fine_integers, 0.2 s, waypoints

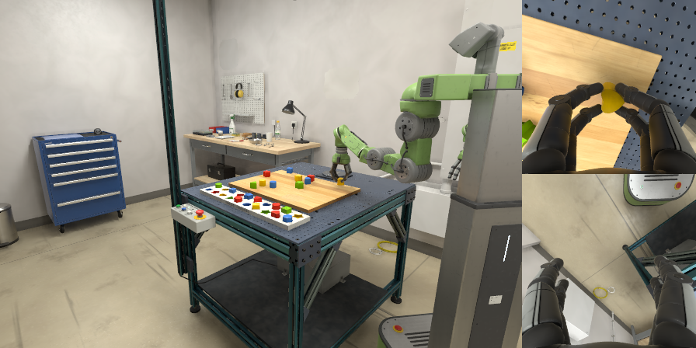R 451 -365 89, 0 0 -100, 0 100 0, 126, tips 18 -74 147, 18 74 147, -18 74 147, -18 -74 147. L 544 299 78, 4 -3 -100, -65 -76 0, 16, tips 19 16 146, 18 -16 146, -18 -16 146, -18 16 146. Base. Camera -969 904 523, 96 -11 -25, -11 -99 -1
45099,-36464,8902,-2,-31397,-2,12610,1842,-7385,14667,1842,7367,14673,-1842,7367,14673,-1842,-7366,14673,54426,29914,7775,29293,-10856,825,1571,1902,1571,14614,1842,-1599,14580,-1842,-1602,14576,-1842,1647,14589,0,0,0

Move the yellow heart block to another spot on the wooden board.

45084,-36487,8901,-2,-31408,-1,12610,1842,-7381,14668,1842,7362,14675,-1842,7362,14675,-1842,-7362,14675,55715,41803,10003,30983,-4863,792,95,1881,1329,14504,1842,-1217,14495,-1842,-1185,14460,-1842,1210,14463,55,-17,-1
